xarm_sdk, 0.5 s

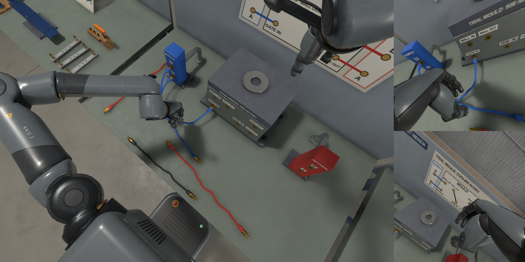R 591 6 553, 0 0 -100, 100 0 0, 30, tips 17 24 124, 26 70 125, 6 70 125, -13 40 67. L 442 267 135, -16 -18 -97, -91 -36 22, 31, tips 16 -23 124, 26 -70 125, 6 -70 125, -13 -41 67. Base. Camera 250 6 871, 27 21 -94, 63 -78 0
right.set_servo_cartesian([590.9, 5.6, 553.0, -179.9, 0.0, 89.9])
right.set_gripper_position(265)
right.move_thumb(16.6, 23.7, 123.7)
right.move_index(25.6, 70.2, 124.8)
right.move_middle(5.6, 70.1, 124.6)
right.move_ring(-13.1, 40.1, 66.8)
left.set_servo_cartesian([442.4, 267.0, 135.0, 167.2, -6.0, -67.3])
left.set_gripper_position(271)
left.move_thumb(16.4, -23.1, 123.8)
left.move_index(25.6, -70.3, 124.9)
left.move_middle(5.6, -70.0, 124.6)
left.move_ring(-13.1, -40.7, 66.9)
base.move(0.0, 0.0, 0.0)

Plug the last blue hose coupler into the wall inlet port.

right.set_servo_cartesian([591.0, 5.2, 552.8, -180.0, 0.0, 89.9])
right.set_gripper_position(267)
right.move_thumb(16.6, 23.4, 123.7)
right.move_index(25.3, 70.4, 124.8)
right.move_middle(5.6, 70.3, 124.7)
right.move_ring(-13.0, 40.0, 66.1)
left.set_servo_cartesian([402.0, 174.9, 93.7, 180.4, -6.7, -95.6])
left.set_gripper_position(273)
left.move_thumb(16.8, -22.7, 123.3)
left.move_index(25.4, -70.4, 124.9)
left.move_middle(5.6, -70.0, 125.0)
left.move_ring(-13.2, -40.7, 66.3)
base.move(-0.1, 0.0, 0.0)
